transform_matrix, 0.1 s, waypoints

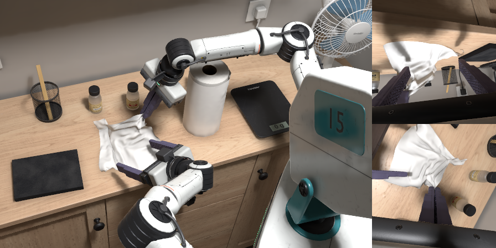R 552 -302 950, 31 5 -95, 87 -41 26, 2. L 521 -187 900, 79 -31 -53, 36 93 0, 110. Camera 176 516 1962, 19 -62 -76, -92 -39 9
right matrix: 0.377 0.873 0.309 0.552 0.911 -0.410 0.048 -0.302 0.169 0.263 -0.950 0.950; gripper: 0.002
left matrix: -0.496 0.363 0.789 0.521 0.194 0.932 -0.307 -0.187 -0.846 0.001 -0.532 0.900; gripper: 0.110

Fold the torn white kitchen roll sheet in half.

right matrix: 0.527 0.807 0.266 0.550 0.832 -0.553 0.030 -0.308 0.172 0.205 -0.964 0.926; gripper: 0.000
left matrix: -0.455 0.492 0.743 0.532 0.251 0.871 -0.423 -0.196 -0.854 -0.006 -0.519 0.894; gripper: 0.102
